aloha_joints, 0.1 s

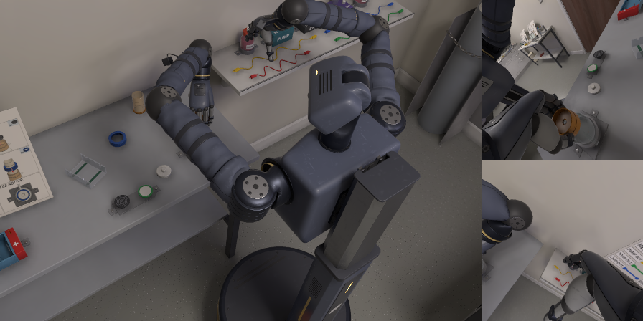R joints 105 40 -72 111 -105 99 -113, 511 -130 1133, 0 0 -100, 100 0 0, 96, tips 15 -12 123, 21 106 124, 4 106 125, -13 107 122, -28 104 102. L joints 101 12 -109 70 121 -112 -156, 505 110 940, 0 0 -100, 86 -51 0, 46, tips 15 -18 124, 21 -79 125, 4 -79 125, -12 -74 122, -28 -76 109. Torso joints 636. Base. Camera -382 665 2063, 47 -41 -78, -58 -81 8
[1.767, 0.215, -1.911, 1.217, 2.112, -1.963, -2.717, 0.48, 0.015, -0.018, 0.124, 0.021, -0.079, 0.125, 0.004, -0.079, 0.125, -0.012, -0.074, 0.122, -0.028, -0.076, 0.109, 1.828, 0.693, -1.251, 1.939, -1.826, 1.734, -1.965, 1.00, 0.015, -0.012, 0.123, 0.021, 0.106, 0.124, 0.004, 0.106, 0.125, -0.013, 0.107, 0.122, -0.028, 0.104, 0.102, 0.636, 0.000, 0.000, 0.000]

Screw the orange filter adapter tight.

[1.770, 0.219, -1.924, 1.198, 2.156, -1.945, -2.663, 0.34, 0.016, -0.017, 0.124, 0.021, -0.079, 0.125, 0.004, -0.079, 0.125, -0.012, -0.074, 0.122, -0.027, -0.076, 0.109, 1.828, 0.694, -1.251, 1.939, -1.826, 1.734, -1.965, 1.00, 0.015, -0.012, 0.123, 0.021, 0.106, 0.124, 0.004, 0.106, 0.125, -0.013, 0.107, 0.122, -0.028, 0.104, 0.102, 0.636, 0.000, 0.000, 0.000]
